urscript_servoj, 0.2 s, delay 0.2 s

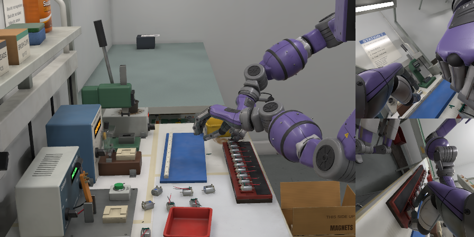R joints 28 81 -30 102 134 -38 -133, 425 -322 38, 56 12 -82, -15 99 4, 5, tips 18 31 106, 19 57 108, 7 44 68, -10 41 60. L joints 52 -10 -65 81 -50 -49 64, 508 -246 84, 64 -23 -73, -66 32 -68, 10, tips 15 -34 124, 21 -59 126, 4 -59 125, -12 -60 122. Torso joints 404. Base. Camera 492 1248 570, 6 -96 -28, -100 -5 -3
servoj([0.4904, 1.4138, -0.5307, 1.7734, 2.3412, -0.6709, -2.3299]) # right
rq_move(243) # right
set_thumb([0.018, 0.031, 0.106]) # right
set_index([0.019, 0.057, 0.108]) # right
set_middle([0.007, 0.044, 0.068]) # right
set_ring([-0.010, 0.041, 0.060]) # right
servoj([0.9077, -0.1825, -1.1425, 1.4132, -0.8645, -0.8637, 1.1205]) # left
rq_move(228) # left
set_thumb([0.015, -0.034, 0.124]) # left
set_index([0.021, -0.059, 0.126]) # left
set_middle([0.004, -0.059, 0.125]) # left
set_ring([-0.012, -0.060, 0.122]) # left
set_torso([0.404])
set_base([0.000, 0.000, 0.0000])

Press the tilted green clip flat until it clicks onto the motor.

servoj([0.5436, 1.3968, -0.5528, 1.7584, 2.2785, -0.7197, -2.2413]) # right
rq_move(249) # right
set_thumb([0.018, 0.032, 0.105]) # right
set_index([0.019, 0.053, 0.107]) # right
set_middle([0.007, 0.044, 0.069]) # right
set_ring([-0.010, 0.041, 0.061]) # right
set_base([0.000, 0.000, 0.0001])
